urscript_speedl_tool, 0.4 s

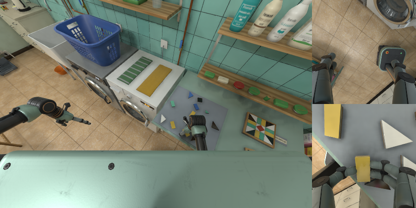R 224 772 201, 0 100 0, 90 0 44, 25, tips 0 -23 129, 12 19 131, -12 19 131. L -509 644 227, 0 100 0, 100 0 0, 126, tips 0 75 145, 12 -74 147, -12 -74 147. Base. Camera 801, 0 87 50, 100 0 0

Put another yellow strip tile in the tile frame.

speedl(in_tool([-0.105, 0.145, -0.002, 0.00, -0.01, -0.23]), a=5) # right
rq_move(235) # right
set_thumb([0.000, 0.000, 0.000]) # right
set_index([0.000, 0.000, 0.000]) # right
set_middle([0.000, 0.000, 0.000]) # right
speedl(in_tool([0.000, 0.001, 0.000, 0.00, 0.00, 0.00]), a=5) # left
rq_move(0) # left
set_thumb([0.000, 0.000, 0.000]) # left
set_index([0.000, 0.000, 0.000]) # left
set_middle([0.000, 0.000, 0.000]) # left
set_base([0.000, 0.000, 0.000])
